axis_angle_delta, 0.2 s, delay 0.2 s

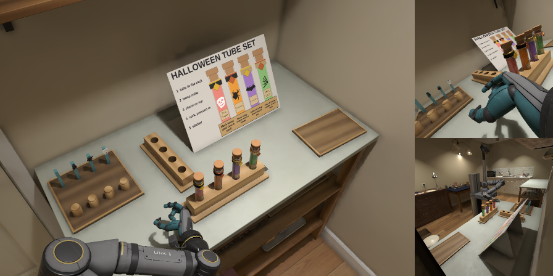R 404 -196 95, 81 47 -35, 51 -86 2, 28, tips 13 11 104, 13 67 105, 5 37 62. Base. Camera -73 -12 960, 55 -39 -74, -58 -82 0

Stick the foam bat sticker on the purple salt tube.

position: 3.5 5.5 -1.9; rotation: -0.24 0.51 0.83 12.6; gripper: 2.8; thumb: -0.1 0.0 0.1; middle: 0.0 0.0 0.0
base: 0.0 0.0 0.0
